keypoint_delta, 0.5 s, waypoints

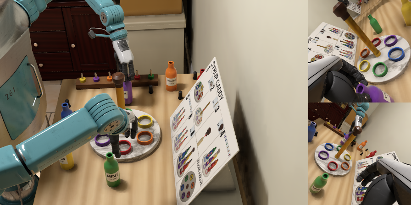R -108 779 773, 0 100 0, 33 0 94, 59, tips 15 10 124, 21 84 125, 4 84 125. L -137 897 1234, 0 100 0, -49 0 87, 13, tips 15 -32 124, 25 -60 126, 6 -60 125. Base. Camera 1026, -2 64 77, 100 4 0

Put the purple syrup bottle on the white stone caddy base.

R500500500499500496502500504t500501500i500500500m500500500 L500496500506500488494500512t503480493i497512496m500509496 B500500500
